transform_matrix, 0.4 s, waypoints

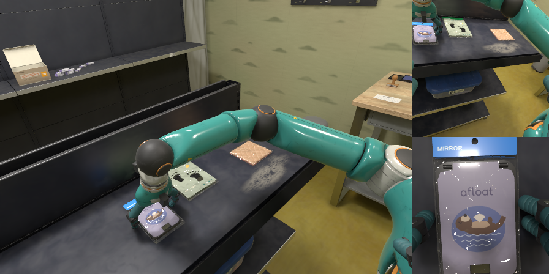R 655 -226 1019, 22 -28 -93, -71 -71 5, 88, tips 0 -56 146, 12 46 147, -12 51 147. L 334 70 1231, 27 -90 -35, -91 -35 20, 126, tips 0 75 145, 12 -74 147, -12 -74 147. Camera 476 230 1517, 6 -85 -52, -100 -3 -5
right matrix: 0.673 -0.706 0.222 0.655 -0.648 -0.707 -0.284 -0.226 0.358 0.047 -0.933 1.019; gripper: 0.088; thumb: 0.000 -0.056 0.146; index: 0.012 0.046 0.147; middle: -0.012 0.051 0.147
left matrix: 0.305 -0.913 0.271 0.334 -0.265 -0.354 -0.897 0.070 0.915 0.202 -0.351 1.231; gripper: 0.126; thumb: 0.000 0.075 0.145; index: 0.012 -0.074 0.147; middle: -0.012 -0.074 0.147

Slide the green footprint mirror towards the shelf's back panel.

right matrix: 0.666 -0.712 0.221 0.644 -0.658 -0.701 -0.275 -0.248 0.351 0.037 -0.936 1.041; gripper: 0.126; thumb: 0.000 -0.075 0.146; index: 0.012 0.074 0.147; middle: -0.012 0.075 0.146
left matrix: 0.305 -0.913 0.271 0.334 -0.265 -0.355 -0.897 0.070 0.915 0.202 -0.351 1.231
